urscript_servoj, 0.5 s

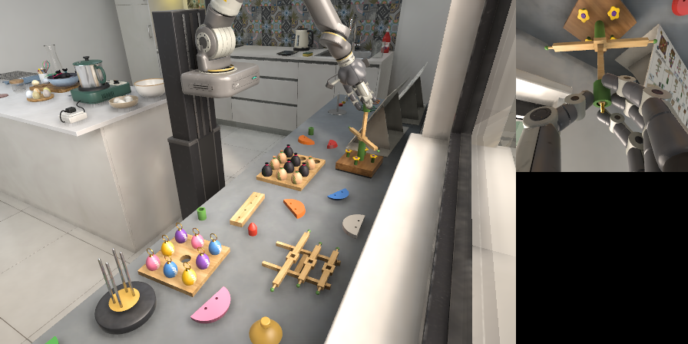R joints 8 28 27 125 -133 -2 24, 586 208 1082, 40 33 -85, -57 82 6, 24, tips 0 -24 176, 30 8 177, 0 23 179, -30 3 177. Torso joints 922. Base. Camera 840 -1044 1451, -45 76 -48, 87 49 -3
servoj([0.1450, 0.4887, 0.4691, 2.1782, -2.3200, -0.0433, 0.4110])
rq_move(216)
set_thumb([0.000, -0.024, 0.176])
set_index([0.030, 0.008, 0.177])
set_middle([0.000, 0.023, 0.179])
set_ring([-0.030, 0.003, 0.177])
set_torso([0.922])
set_base([0.000, 0.000, 0.0000])

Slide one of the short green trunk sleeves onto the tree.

servoj([0.1972, 0.5482, 0.5290, 2.1781, -2.3419, 0.0226, 0.3662])
rq_move(241)
set_thumb([0.000, -0.021, 0.175])
set_index([0.030, 0.009, 0.177])
set_middle([0.000, 0.018, 0.177])
set_ring([-0.030, 0.004, 0.177])
set_base([0.000, 0.000, -0.0001])
